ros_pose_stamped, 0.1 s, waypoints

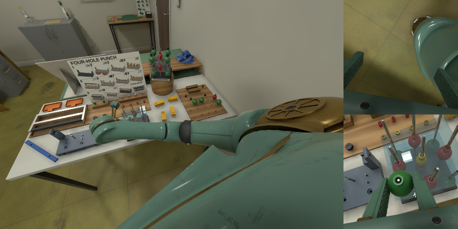R 523 -65 938, 60 -30 -74, -44 -90 0, 35. L 97 335 749, 0 0 -100, 0 -100 0, 110. Base. Head -38 51. Camera 109 -47 1417, 49 -39 -78, -62 -79 0
right_pose: {position: {x: 0.5228, y: -0.0645, z: 0.9376}, orientation: {x: 0.909, y: -0.211, z: 0.350, w: 0.081}}
right_gripper: {position: 0.0349}
left_pose: {position: {x: 0.0970, y: 0.3354, z: 0.7493}, orientation: {x: 1.000, y: 0.000, z: 0.000, w: 0.000}}
left_gripper: {position: 0.1100}
base: {forward: 0.0000, left: 0.0000, turn_left: 0.000}
head: {pan: -0.666, tilt: 0.892}

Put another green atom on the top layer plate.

right_pose: {position: {x: 0.5220, y: -0.0646, z: 0.9240}, orientation: {x: 0.909, y: -0.212, z: 0.349, w: 0.083}}
right_gripper: {position: 0.0499}
left_pose: {position: {x: 0.0969, y: 0.3356, z: 0.7496}, orientation: {x: 1.000, y: 0.000, z: 0.000, w: 0.000}}
head: {pan: -0.664, tilt: 0.892}
